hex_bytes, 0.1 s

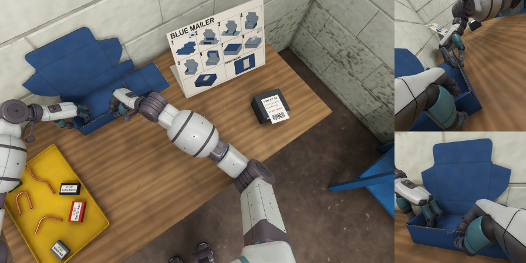R -349 916 413, -56 81 -17, -48 -15 87, 0, tips 23 49 152, 31 65 155, 6 67 154. L -504 934 370, 3 100 2, -83 4 -56, 32, tips 22 -35 153, 30 -86 155, 6 -89 154. Base. Camera 978, 0 94 33, 100 0 0

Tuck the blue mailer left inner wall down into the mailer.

800800800800800800FFF8008008008008008008008008007FA8138127DF8017FBC918017EA8008008008008008117FE800800800
